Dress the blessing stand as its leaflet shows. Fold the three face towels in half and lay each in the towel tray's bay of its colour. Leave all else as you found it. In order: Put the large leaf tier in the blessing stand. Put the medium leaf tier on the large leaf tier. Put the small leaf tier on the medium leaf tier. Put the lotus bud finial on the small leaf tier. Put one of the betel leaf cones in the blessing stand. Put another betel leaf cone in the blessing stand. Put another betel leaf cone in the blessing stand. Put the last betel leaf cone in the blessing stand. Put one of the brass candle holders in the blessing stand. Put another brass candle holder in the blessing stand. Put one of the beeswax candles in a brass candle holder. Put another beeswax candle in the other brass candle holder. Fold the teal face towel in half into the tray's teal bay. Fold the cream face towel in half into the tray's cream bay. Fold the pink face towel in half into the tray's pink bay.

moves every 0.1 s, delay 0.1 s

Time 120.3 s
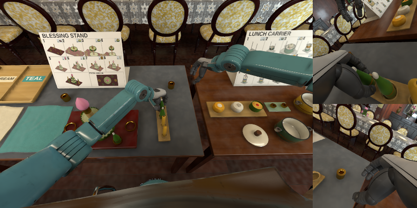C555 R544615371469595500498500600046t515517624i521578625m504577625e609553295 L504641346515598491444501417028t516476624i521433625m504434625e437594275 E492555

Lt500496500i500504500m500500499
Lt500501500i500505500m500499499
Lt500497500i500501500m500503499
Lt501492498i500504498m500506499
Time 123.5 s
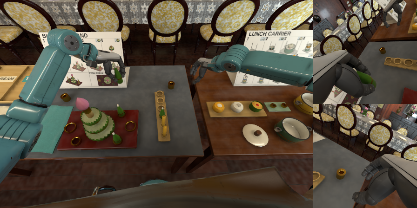C555 R544615371469595500498500600046t515517624i521578625m504577625e609553295 L455600356515598490445500417021t514473624i521438626m504437626e409579281 E492555

L460500501500499500500
L460501501
L460501501500499501500
L459501501500499501500
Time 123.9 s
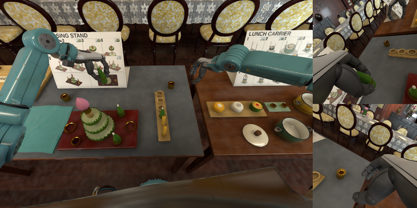C555 R544615371469595500498500600046t515517624i521578625m504577625e609553295 L438600356515598491446500416021t514473624i521438626m504437626e402578277 E492555

L460502499t502489497i499505498m501506498
L461505496500499500500
L463511491
L466515487
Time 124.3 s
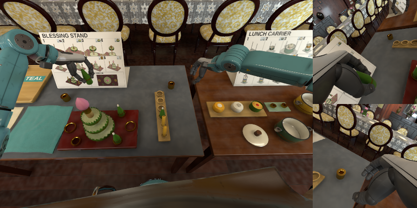C555 R544615371469595500498500600046t515517624i521578625m504577625e609553295 L421602355514599491447500415021t515473624i521437625m504437626e395576274 E492555

L471520482t500489497
L476524478e484508475
L482526476
L485527475
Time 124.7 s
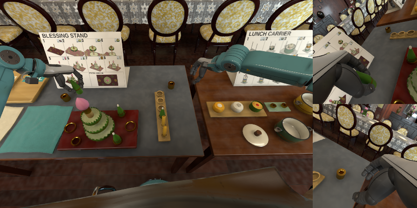C555 R544615371469595500498500600046t515517624i521578625m504577625e609553295 L409610347514599491447500415021t515473624i521437625m504437626e389578265 E492555

L489530475
L493531477499500500500
L500530483
L506528488
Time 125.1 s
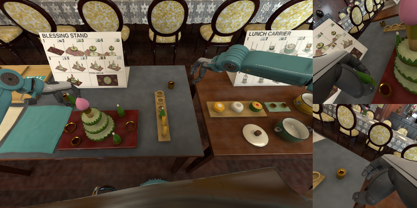C555 R544615371469595500498500600046t515517624i521578625m504577625e609553295 L405623337514599491447499415021t515473624i521437625m504437626e385583254 E492555

L507522492
L506514495
L503507498
hold
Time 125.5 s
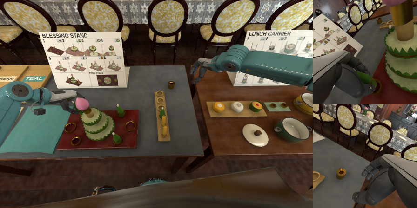C555 R544615371469595500498500600046t515517624i521578625m504577625e609553295 L408631334514599490447499415021t515473624i521437625m504437626e386587249 E492555

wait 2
L501500500
L501502501500500501500
L502504501501500502500
L502505501501500503500
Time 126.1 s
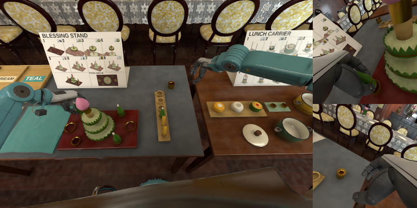C555 R544615371469595500498500600046t515517624i521578625m504577625e609553295 L408632334514599490447499415021t515473624i521437625m504437626e387587249 E492555

L502505500
L501505501500500501500
L500506500
L500506500
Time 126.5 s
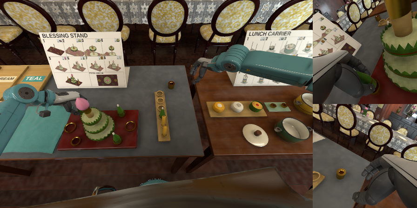C555 R544615371469595500498500600046t515517624i521578625m504577625e609553295 L409634335511599491447498415021t515473624i521437625m504437626e387588249 E492555

L500506500
L500506500
L500506500
L500506500
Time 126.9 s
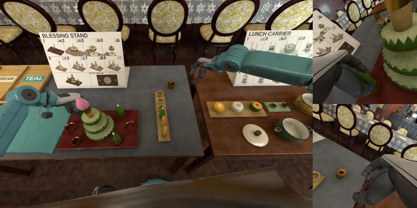C555 R544615371469595500498500600046t515517624i521578625m504577625e609553295 L409637335511599491447498415021t515473624i521437625m504437626e388588249 E492555

L500505500
L500505500
L500504500m500507497
L500500500
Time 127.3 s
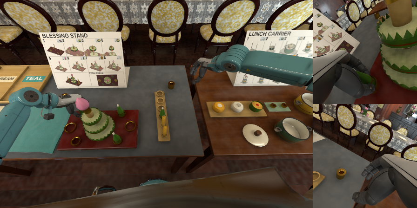C555 R544615371469595500498500600046t515517624i521578625m504577625e609553295 L409639335511599491447498415021t515473624i521438625m504437626e388589249 E492555

Lt501486497i500506498
Lm501507497
hold
hold
